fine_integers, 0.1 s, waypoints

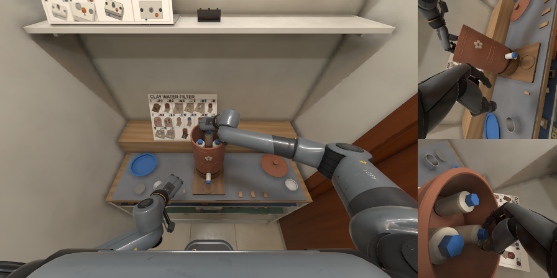R 643 3 333, 50 -10 -86, 24 97 3, 18, tips 17 23 124, 26 70 126, 6 44 75, -13 40 66. L 365 164 253, 34 30 -89, -81 58 -12, 20, tips 17 -21 124, 26 -72 125, 6 -44 74, -13 -40 66. Base. Head 0 50. Camera 127 0 875, 64 0 -77, 0 -100 0
64292,320,33330,3282,25910,-511,1756,1653,2290,12391,2557,6976,12551,560,4416,7459,-1313,4039,6620,36477,16448,25264,-12592,23600,1514,2012,1691,-2114,12370,2576,-7172,12547,560,-4381,7444,-1312,-4027,6630,0,0,0,0,8726

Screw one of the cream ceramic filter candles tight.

64327,231,33370,326,26160,344,1727,1640,2285,12391,2550,7025,12550,560,4389,7392,-1336,4038,6565,36539,16482,25186,-12663,23571,1543,2032,1668,-2053,12371,2616,-7243,12546,560,-4389,7437,-1340,-4103,6561,-1,5,0,27,8724
